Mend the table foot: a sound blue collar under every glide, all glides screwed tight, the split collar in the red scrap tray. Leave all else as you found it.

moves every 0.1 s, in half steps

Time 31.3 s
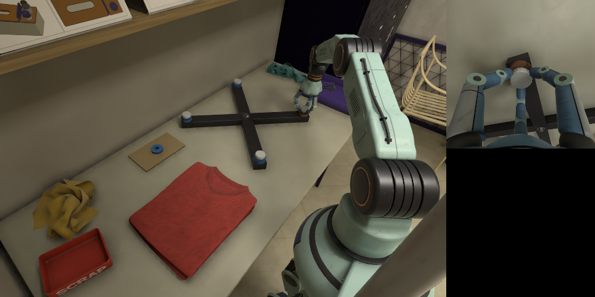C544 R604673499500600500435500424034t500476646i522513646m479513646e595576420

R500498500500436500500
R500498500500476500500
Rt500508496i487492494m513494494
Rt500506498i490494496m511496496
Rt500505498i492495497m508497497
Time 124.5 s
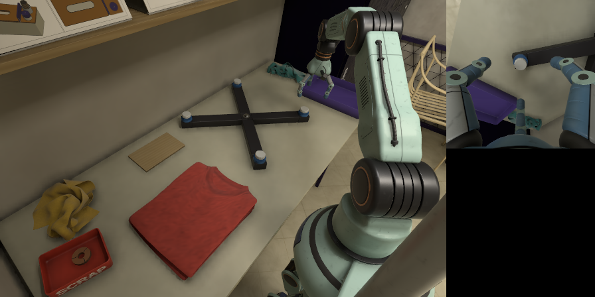C544 R604647494500600500418500557110t500437647i555531647m446531647e594558412

hold
hold
hold
hold
hold
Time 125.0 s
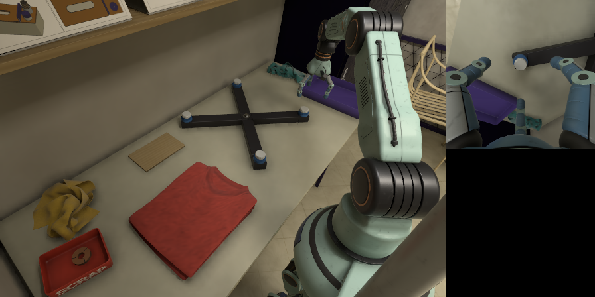C544 R604647494500600500418500557110t500437647i555531647m446531647e594558412

hold
hold
hold
hold
hold
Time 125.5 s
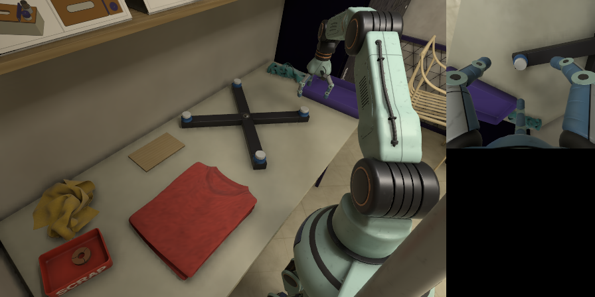C544 R604647494500600500418500557110t500437647i555531647m446531647e594558412

done
